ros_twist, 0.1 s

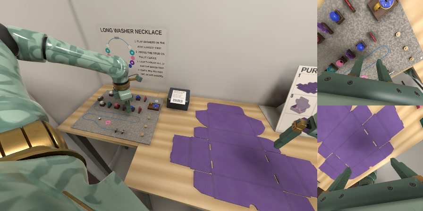R 467 -162 176, 0 0 -100, 0 -100 0, 110. L 383 434 60, 1 0 -100, -43 -90 -1, 37. Base. Head 38 42. Camera 147 52 453, 58 46 -67, 62 -79 0

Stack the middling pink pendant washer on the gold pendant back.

right_twist: {linear: {x: 0.000, y: 0.000, z: 0.000}, angular: {x: 0.00, y: 0.00, z: 0.00}}
right_gripper: {position: 0.110}
left_twist: {linear: {x: -0.200, y: 0.099, z: -0.006}, angular: {x: 0.00, y: -0.01, z: 0.17}}
left_gripper: {position: 0.037}
cmd_vel: {linear: {x: 0.000, y: 0.000}, angular: {z: 0.00}}
head: {pan: 0.00, tilt: 0.00}
